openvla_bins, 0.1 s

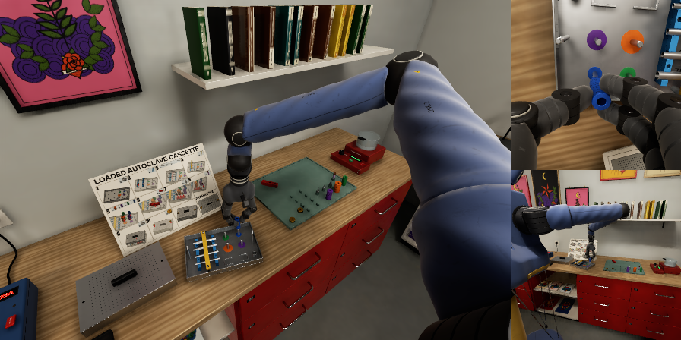R -62 181 869, -5 82 58, -96 12 -26, 4, tips 0 -14 176, 15 13 178, -15 13 178. Base. Camera 754, 0 -81 -59

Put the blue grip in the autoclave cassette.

129 129 129 128 128 128 0 128 128 128 128 128 128 128 128 128 128 128 128
